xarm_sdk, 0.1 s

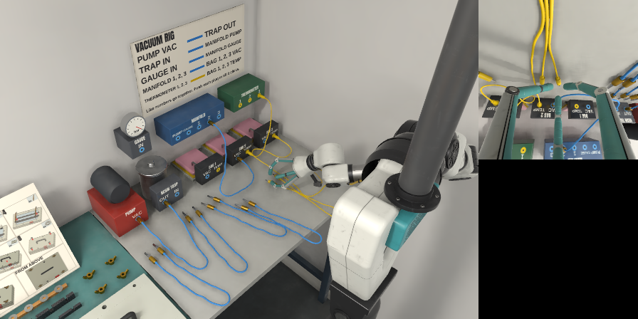R 535 -395 36, 71 8 -70, 24 90 35, 24, tips 0 -19 200, 16 10 200, -16 9 199. Base. Camera -149 555 1101, 51 -57 -64, -74 -67 0
arm.set_servo_cartesian([535.4, -395.1, 36.0, 153.3, 38.2, 147.7])
arm.set_gripper_position(118)
arm.move_thumb(0.0, -18.7, 199.6)
arm.move_index(16.2, 9.7, 199.7)
arm.move_middle(-15.8, 8.8, 199.4)
base.move(0.0, 0.0, 0.0)

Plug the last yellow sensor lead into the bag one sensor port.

arm.set_servo_cartesian([535.5, -395.4, 34.4, 153.9, 38.0, 148.5])
arm.set_gripper_position(117)
arm.move_thumb(0.0, -18.5, 199.9)
arm.move_index(15.8, 9.7, 199.5)
arm.move_middle(-16.1, 8.9, 199.5)
base.move(0.1, 0.1, 0.0)
